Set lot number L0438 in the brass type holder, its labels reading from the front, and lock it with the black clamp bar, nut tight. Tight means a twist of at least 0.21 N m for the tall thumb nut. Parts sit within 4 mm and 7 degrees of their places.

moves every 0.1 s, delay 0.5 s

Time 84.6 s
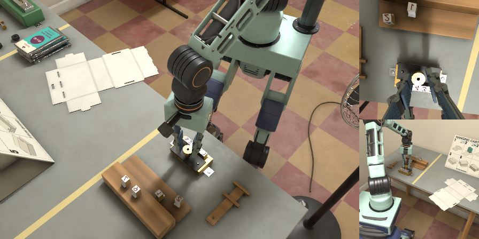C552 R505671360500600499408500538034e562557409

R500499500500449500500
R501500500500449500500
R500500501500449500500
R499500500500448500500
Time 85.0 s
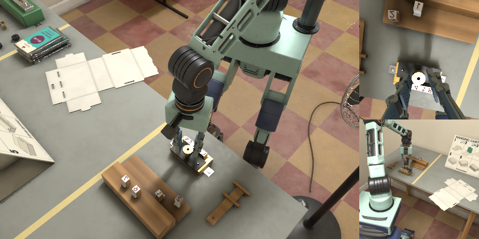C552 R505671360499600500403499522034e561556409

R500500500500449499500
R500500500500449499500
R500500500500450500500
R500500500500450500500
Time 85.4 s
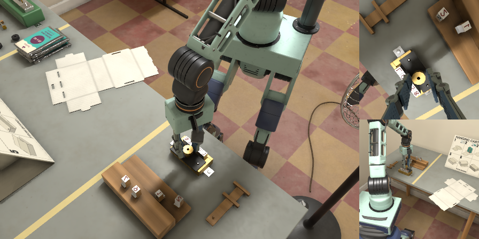C552 R505671360499600500414500449034e555554413

R500500500500449500500
R500500500500448500500
R500500500501449500500
R500500500501450500500
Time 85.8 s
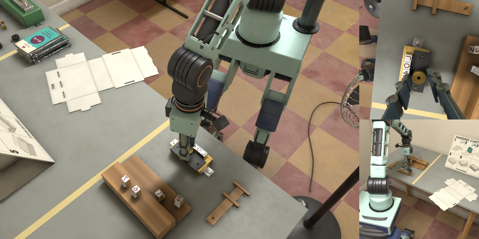C552 R505671360499600500477500403034e550553416

R500500500500449499500
R500500500500449499500
R500500500500449500500
R500500500500449500500
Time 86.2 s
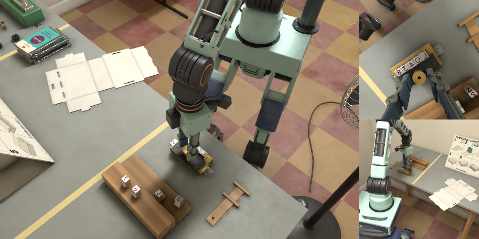C552 R505671360499600500553501415034e545552419

R500500500500449500500
R500500500500450500500
R500500500500449500500
R500500500500449499500
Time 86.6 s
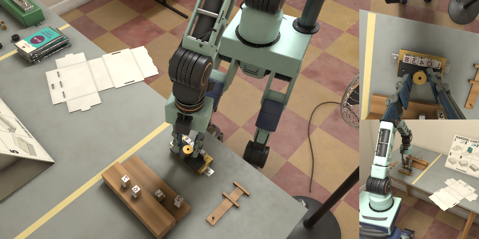C552 R505671360499600500597501477034e540552422

R500501500501454499500
R500500500500473500500
hold
hold
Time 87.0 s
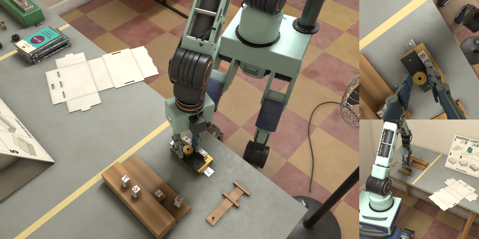C552 R505671360498600500585502552034e536552425

hold
R500500500500500500466
R500500500
hold
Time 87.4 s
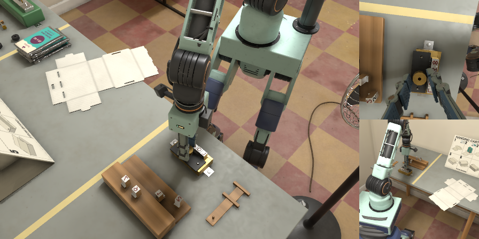C552 R504672360499600500538500592034e531553427

hold
hold
hold
R500500500500505500500
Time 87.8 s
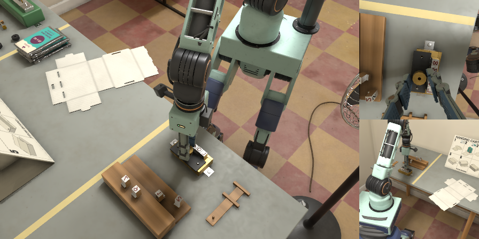C552 R505672360498600500538500593034e531553427

R500500500500524500500
R500500500500542500500
R500500499500550500500
R499500499500551500500
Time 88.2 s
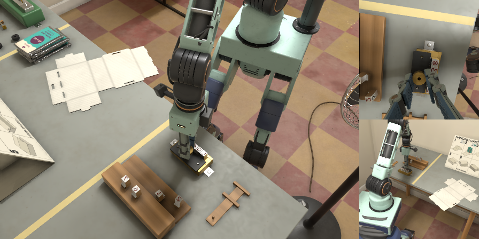C552 R505672360499600500537500593025e531553427

R499500499500552500500
R499500499500551500500
R499500499500551500500
R499500499500552500500
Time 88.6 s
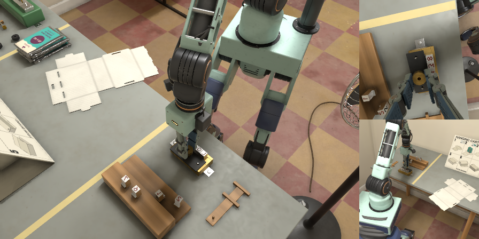C552 R505671360499600500573501568025e534553426

R499500499500552500500
R499500499500551501500
R498500499500550501500
R498500499500551501500
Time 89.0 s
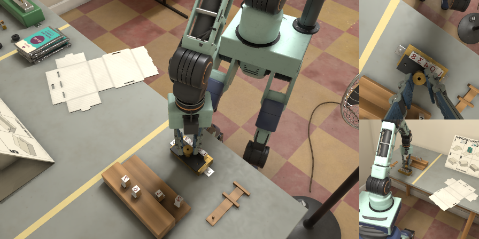C552 R505671360499600500600501496025e538552423

R498500500500552501500
R498500500500551501500
R498500500500551501500
R498500500500551501500
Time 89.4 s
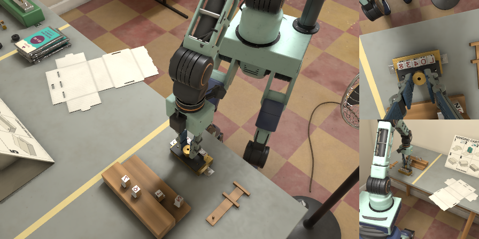C552 R505671360499600500568501426025e543552420

R498500500500551501500
R498500500500552501500
R498500500500551501500
R498500501500551501500
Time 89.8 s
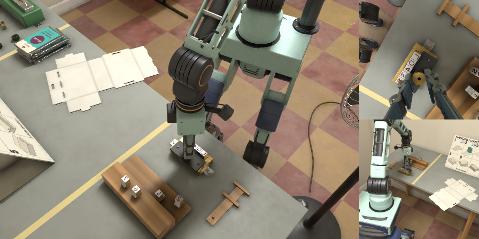C552 R505671360500600500496500400025e548553417

R498500501500552500500
R498500501500551500500
R499500501501551501500
R499500501501547501500
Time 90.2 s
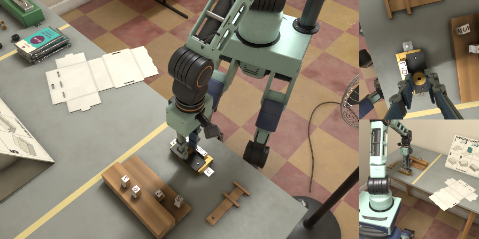C552 R505671360500600500433500426025e553554414

R499500501501528500500
hold
hold
R499500501500500501515
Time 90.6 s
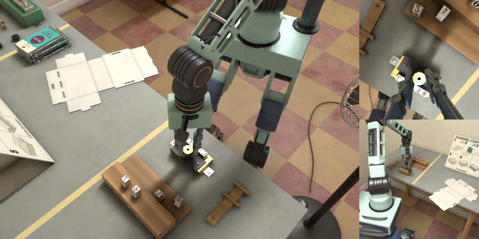C552 R505671360500600499400500504025e558555411

R499500501500500501509
hold
hold
hold
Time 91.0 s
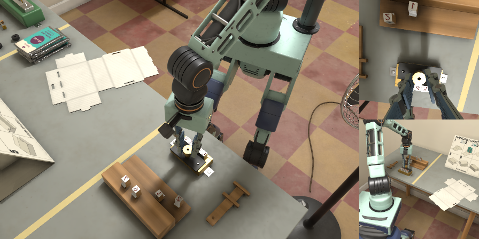C552 R505671360500600500407500538025e561557409

R501500499500486500500
R500500500500465499500
R499500500501453499500
R500500500500450500500
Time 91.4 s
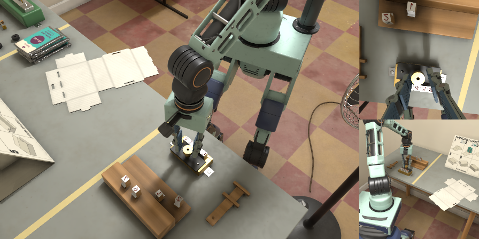C552 R505671360499600499408500538034e562557409

R501500500500448500500
R500500501500449500500
R500500499500449500500
R500500500500449499500
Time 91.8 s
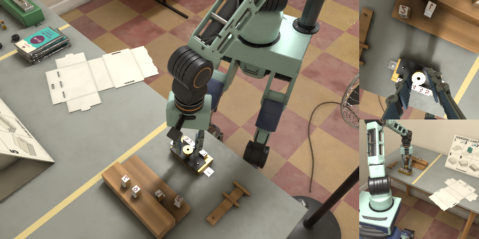C552 R505671360500600500400500505034e560556410

R500500500500450499500
R500500500500450500500
R500500500500449500500
R500500500500449500500
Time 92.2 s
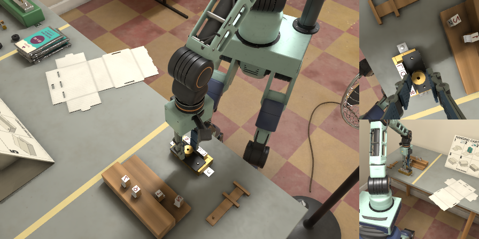C552 R505672360499600500427500432034e554554413

R500500500500449500500
R500500500500449500500
R500500500501449499500
R500500500501449499500
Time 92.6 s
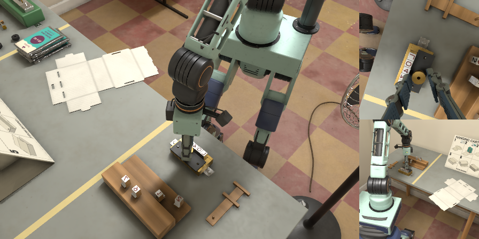C552 R505672360499600500496500400034e549553416

R500500500500449500500
R500500501500449500500
R500500500500449500500
R500500499500448500500
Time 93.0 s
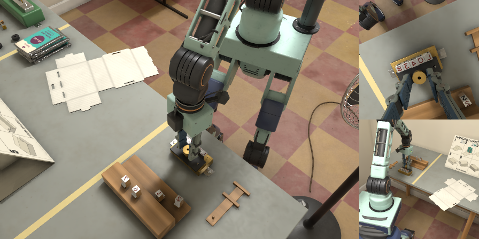C552 R505672360498600500560501420034e544552420

R500500500500449499500
R500500500500449499500
R500500500500449500500
R500500500500449500500
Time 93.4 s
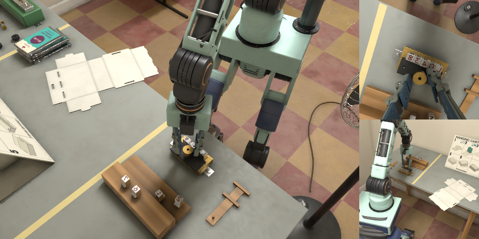C552 R505672360498600501600502496034e540552422

R500500500500463500500
R500500500500484500500
hold
hold
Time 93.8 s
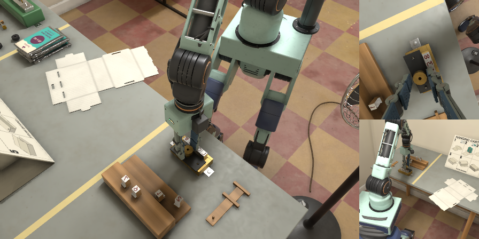C552 R504672360499600500573501568034e534553425

hold
hold
hold
R500500501
